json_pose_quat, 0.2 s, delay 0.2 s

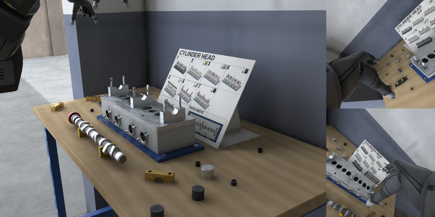R 402 -56 446, 0 0 -100, 100 0 0, 61, tips 13 -11 103, 13 89 104, 5 37 63, -8 33 56, -18 33 50. L 448 346 386, 0 0 -100, -100 0 0, 61, tips 13 11 103, 13 -89 104, 5 -37 63, -8 -34 56, -18 -33 51. Base. Camera 3 -1003 442, 49 82 -30, 85 -52 -3
{"right": {"position": [0.402, -0.056, 0.446], "rotation": [0.002, 0.707, 0.708, 0.000], "gripper": 0.061, "thumb": [0.013, -0.011, 0.103], "index": [0.013, 0.089, 0.104], "middle": [0.005, 0.037, 0.063], "ring": [-0.008, 0.033, 0.056], "little": [-0.018, 0.033, 0.050]}, "left": {"position": [0.448, 0.346, 0.386], "rotation": [0.000, 0.707, -0.707, 0.002], "gripper": 0.061, "thumb": [0.013, 0.011, 0.103], "index": [0.013, -0.089, 0.104], "middle": [0.005, -0.037, 0.063], "ring": [-0.008, -0.034, 0.056], "little": [-0.018, -0.033, 0.051]}, "base": [0.000, 0.000, 0.000]}

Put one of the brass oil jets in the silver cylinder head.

{"right": {"position": [0.408, -0.057, 0.444], "rotation": [0.000, 0.707, 0.707, -0.001], "thumb": [0.013, -0.010, 0.103], "middle": [0.005, 0.037, 0.062], "ring": [-0.009, 0.034, 0.055], "little": [-0.017, 0.033, 0.050]}, "left": {"position": [0.454, 0.345, 0.384], "rotation": [0.002, 0.707, -0.707, 0.000], "thumb": [0.013, 0.010, 0.103], "middle": [0.005, -0.037, 0.062], "ring": [-0.009, -0.034, 0.056], "little": [-0.017, -0.032, 0.051]}, "base": [-0.001, 0.000, 0.000]}
